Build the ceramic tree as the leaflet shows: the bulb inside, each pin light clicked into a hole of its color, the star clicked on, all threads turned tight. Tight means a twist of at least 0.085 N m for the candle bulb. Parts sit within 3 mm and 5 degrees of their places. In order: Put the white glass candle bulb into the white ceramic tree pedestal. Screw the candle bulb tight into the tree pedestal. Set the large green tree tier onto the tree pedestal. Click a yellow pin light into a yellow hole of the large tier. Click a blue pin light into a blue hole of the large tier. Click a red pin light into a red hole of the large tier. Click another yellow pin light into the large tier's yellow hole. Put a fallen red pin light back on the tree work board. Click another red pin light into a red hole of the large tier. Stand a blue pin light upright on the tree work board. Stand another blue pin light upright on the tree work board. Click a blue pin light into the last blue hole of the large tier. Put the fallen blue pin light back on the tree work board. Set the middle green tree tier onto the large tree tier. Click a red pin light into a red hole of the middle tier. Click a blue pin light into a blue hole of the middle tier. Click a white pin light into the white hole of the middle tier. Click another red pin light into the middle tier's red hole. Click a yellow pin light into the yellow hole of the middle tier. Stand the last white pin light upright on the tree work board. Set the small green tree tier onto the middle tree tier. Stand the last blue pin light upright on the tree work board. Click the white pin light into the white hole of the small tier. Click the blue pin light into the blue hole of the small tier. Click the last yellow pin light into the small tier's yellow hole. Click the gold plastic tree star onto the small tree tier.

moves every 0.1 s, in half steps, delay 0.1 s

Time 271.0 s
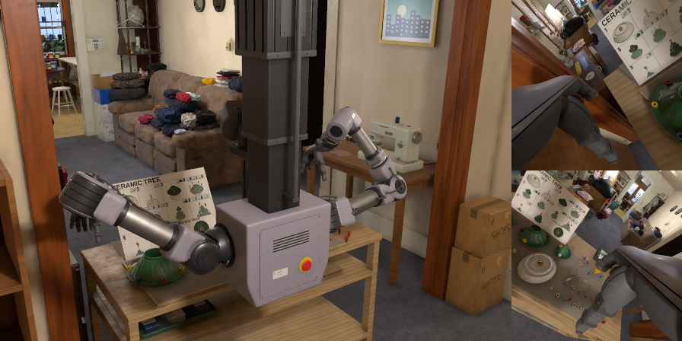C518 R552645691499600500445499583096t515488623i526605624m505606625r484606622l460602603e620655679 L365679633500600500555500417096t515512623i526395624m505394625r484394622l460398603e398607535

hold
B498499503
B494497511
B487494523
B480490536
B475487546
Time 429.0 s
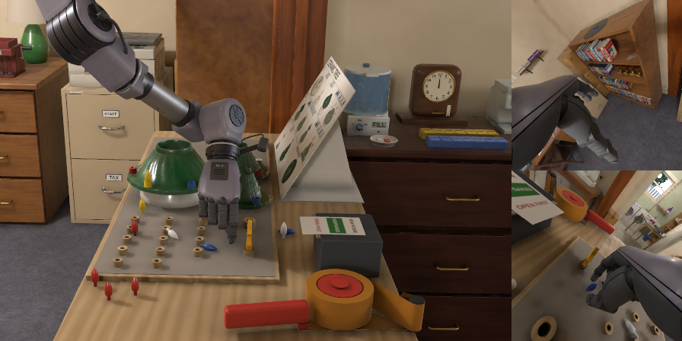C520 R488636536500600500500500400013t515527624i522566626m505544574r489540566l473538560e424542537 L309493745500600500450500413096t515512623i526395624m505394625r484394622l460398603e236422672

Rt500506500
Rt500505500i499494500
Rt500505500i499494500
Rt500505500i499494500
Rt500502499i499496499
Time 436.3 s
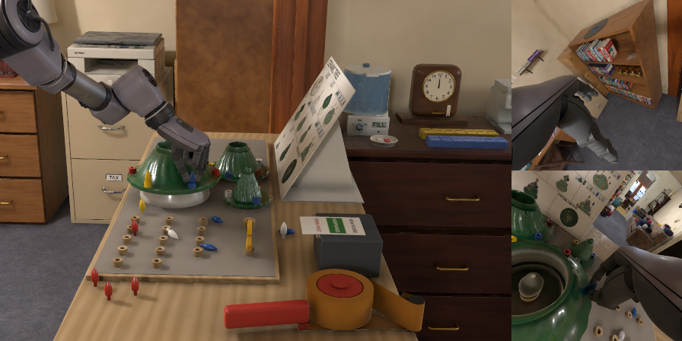C520 R468623575502600501600498500000t514536624i521556625m505545563r488543556l472540551e399538516 L309493745500600500450500413096t515512623i526395624m505394625r484394622l460398603e236422672

Rt503509498i499491497
Rt501503499i500497499
Rt500499500i500501500
hold
Ri500501500
Rt501500500i500501500
Rt500498500i500503500
Rt501493500i501507500m500499503r500499503l500499502
Rt501491500m500499507r500498506l500499504
Rt501495500m500498507r500497507l500499504
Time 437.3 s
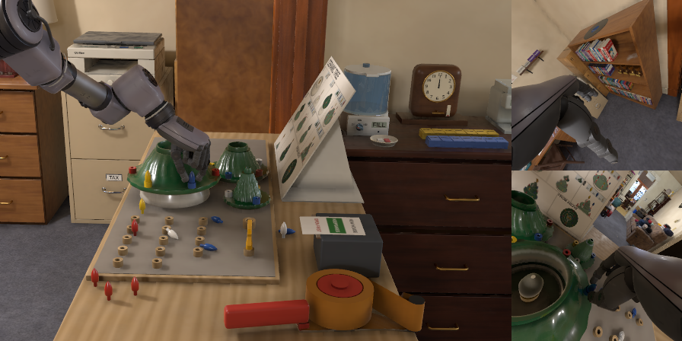C520 R468622575502600501600498500007t514531624i522561626m505545563r488543556l472540551e399537515 L309493745500600500450500413096t515512623i526395624m505394625r484394622l460398603e236421672

Rt500499500i500502500m500499507r500498506l500499505
Rm500500505r500499504l500499504
R500496500r500500503l500499504
R497482491500504500500m500501502l500499502
R494470475500512500500
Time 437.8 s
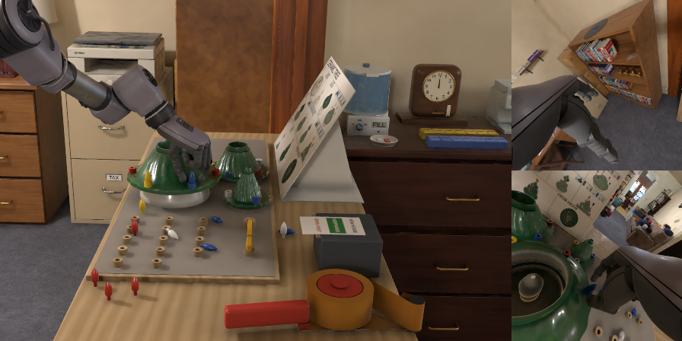C520 R468622575502600501600498499013t515527624i522566626m505543573r489540565l473538559e400536514 L309493745500600500450500413096t515512623i526395624m505394625r484394622l460398603e236422672

R486478447500526500500
R481496424500542500500
R478510402499554502500
R480516392499558502500
R478520383497562501500
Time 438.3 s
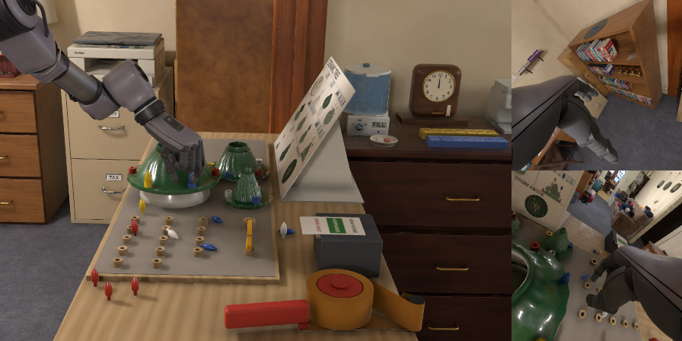C520 R464619557501600501594499466013t515527624i522566626m505544574r489540566l473538559e400528506 L309493745500600500450500413096t515512623i526395624m505394625r484394622l460398603e236422672

R477522387500562500500
R476522384500562500500
R477522387499562502500
R478522391499562502500
R476522389497562501500
